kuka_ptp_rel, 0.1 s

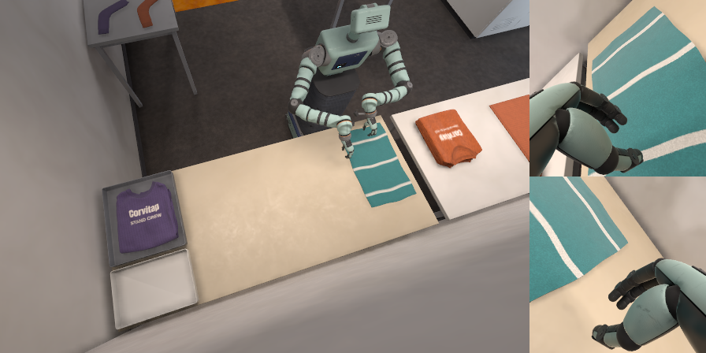R joints 69 54 -43 93 79 -87 62, 635 -197 117, 0 0 -100, 98 19 1, 31, tips 13 18 105, 18 61 105, 3 61 105. L joints 85 22 -58 93 90 -138 145, 545 -18 118, 0 0 -100, -94 -33 0, 31, tips 13 -18 105, 18 -61 105, 3 -61 105. Torso joints 185. Base. Camera 1091 -862 1430, -32 12 -94, 29 96 3

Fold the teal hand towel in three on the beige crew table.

R: PTP_REL {A1 -0.31, A2 0.24, A3 -0.62, A4 3.04, A5 -0.49, A6 -1.49, A7 3.79}
R: GRIP(31.6)
R: SET_index({index_x 0.1, index_y 1.6, index_z 0.0})
L: PTP_REL {A1 -1.52, A2 2.70, A3 0.42, A4 3.76, A5 -0.10, A6 0.43, A7 -1.29}
L: GRIP(32.0)
L: SET_index({index_x 0.0, index_y -1.6, index_z 0.0})
